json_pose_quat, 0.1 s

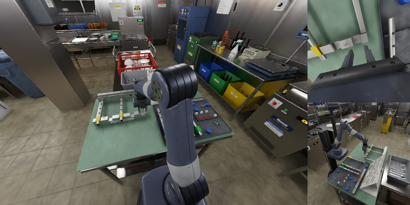R 522 105 102, 8 0 -100, 0 -100 0, 34. Base. Camera 21 136 656, 70 -16 -69, -22 -98 0
{"arm": {"position": [0.522, 0.105, 0.102], "rotation": [0.001, -0.999, 0.000, -0.041], "gripper": 0.034}, "base": [0.000, 0.000, 0.000]}

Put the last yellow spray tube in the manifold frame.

{"arm": {"position": [0.489, 0.063, 0.102], "rotation": [-0.001, -1.000, 0.000, -0.026]}}
